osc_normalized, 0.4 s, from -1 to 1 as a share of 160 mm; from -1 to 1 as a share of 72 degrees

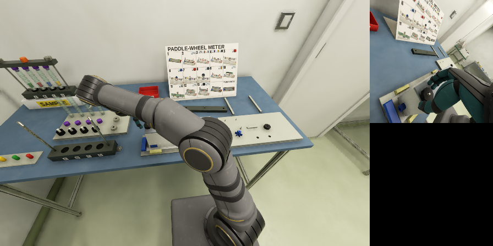R 391 250 139, 0 0 -100, 33 -94 0, 39, tips 12 13 105, 20 66 105, 5 65 105. Base. Head -7 47. Camera 19 150 528, 68 -8 -73, -12 -99 0

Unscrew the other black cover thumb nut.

[0.000, 0.000, 0.000, 0.000, 0.000, 0.000, 0.35, 0.000, 0.039, 0.000, 0.000, -0.036, 0.000, 0.002, -0.041, 0.000, 0.000, 0.000, 0.000, 0.000, 0.000]
